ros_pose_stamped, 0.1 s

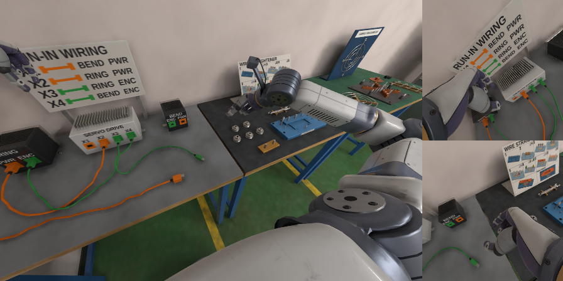R 514 -307 221, 37 60 -71, 70 -68 -21, 23, tips 15 20 124, 15 73 125, 6 43 74, -10 40 66, -22 39 60. L 718 263 366, 0 0 -100, -99 14 0, 23, tips 15 -21 125, 15 -73 126, 6 -44 74, -10 -40 66, -21 -39 59. Base. Head -26 46. Camera 122 -36 541, 63 -30 -72, -43 -90 0
right_pose: {position: {x: 0.5136, y: -0.3070, z: 0.2212}, orientation: {x: -0.867, y: -0.325, z: -0.298, w: 0.234}}
right_gripper: {position: 0.0228}
right_thumb: {thumb_x: 0.0153, thumb_y: 0.0204, thumb_z: 0.1240}
right_index: {index_x: 0.0150, index_y: 0.0731, index_z: 0.1254}
right_middle: {middle_x: 0.0061, middle_y: 0.0433, middle_z: 0.0741}
right_ring: {ring_x: -0.0099, ring_y: 0.0404, ring_z: 0.0662}
right_little: {little_x: -0.0216, little_y: 0.0395, little_z: 0.0596}
left_pose: {position: {x: 0.7177, y: 0.2630, z: 0.3660}, orientation: {x: -0.656, y: 0.755, z: 0.000, w: 0.001}}
left_gripper: {position: 0.0228}
left_thumb: {thumb_x: 0.0150, thumb_y: -0.0206, thumb_z: 0.1250}
left_index: {index_x: 0.0152, index_y: -0.0733, index_z: 0.1256}
left_middle: {middle_x: 0.0063, middle_y: -0.0436, middle_z: 0.0741}
left_ring: {ring_x: -0.0098, ring_y: -0.0403, ring_z: 0.0659}
left_little: {little_x: -0.0210, little_y: -0.0395, little_z: 0.0593}
base: {forward: 0.0000, left: 0.0000, turn_left: 0.000}
head: {pan: -0.450, tilt: 0.799}

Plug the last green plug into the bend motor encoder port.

right_pose: {position: {x: 0.5138, y: -0.3066, z: 0.2212}, orientation: {x: -0.867, y: -0.325, z: -0.298, w: 0.234}}
right_gripper: {position: 0.0227}
right_thumb: {thumb_x: 0.0154, thumb_y: 0.0203, thumb_z: 0.1240}
right_index: {index_x: 0.0149, index_y: 0.0731, index_z: 0.1253}
right_middle: {middle_x: 0.0060, middle_y: 0.0433, middle_z: 0.0742}
right_ring: {ring_x: -0.0099, ring_y: 0.0404, ring_z: 0.0663}
right_little: {little_x: -0.0215, little_y: 0.0395, little_z: 0.0597}
left_pose: {position: {x: 0.7179, y: 0.2634, z: 0.3657}, orientation: {x: -0.656, y: 0.755, z: 0.000, w: 0.001}}
left_thumb: {thumb_x: 0.0149, thumb_y: -0.0207, thumb_z: 0.1250}
left_index: {index_x: 0.0152, index_y: -0.0729, index_z: 0.1256}
left_middle: {middle_x: 0.0064, middle_y: -0.0438, middle_z: 0.0734}
left_little: {little_x: -0.0208, little_y: -0.0395, little_z: 0.0594}
base: {forward: 0.0001, left: -0.0079, turn_left: -0.028}
